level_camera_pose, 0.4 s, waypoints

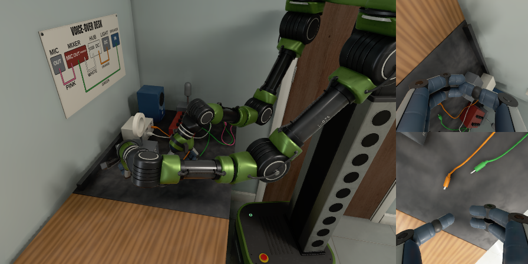R -48 601 688, -1 100 2, 90 0 43, 24, tips 0 -21 130, 12 20 130, -12 20 130. L -241 527 610, -41 75 51, -43 -65 62, 0, tips 0 4 127, 12 -4 129, -12 -4 130. Base. Camera 688, 1 54 84, 100 -2 0
R488650422499600502590500543024t500500500i500500500m500500500 L440632403459575551457435562000t500500500i500500500m500500500 B500500500

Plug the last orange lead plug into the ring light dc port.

R488650423499600502590500543024 L440632403459576551457435563000t500497498i500502499m500502499 B500518480
